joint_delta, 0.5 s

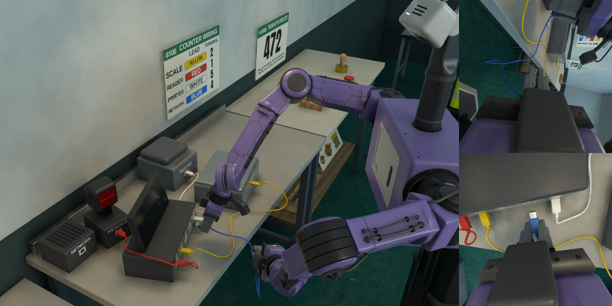R joints 107 6 37 79 -70 -46 89, 607 -86 62, 34 -4 -94, -12 -99 0, 16. L joints 100 30 29 113 116 -39 -116, 440 22 68, 35 -84 -42, -8 -47 88, 7. Torso joints 847. Base. Camera 466 991 992, 5 -85 -52, -100 -7 1

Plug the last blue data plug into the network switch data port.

R468488504455502503481485 L500500500500500500500493 B500500500
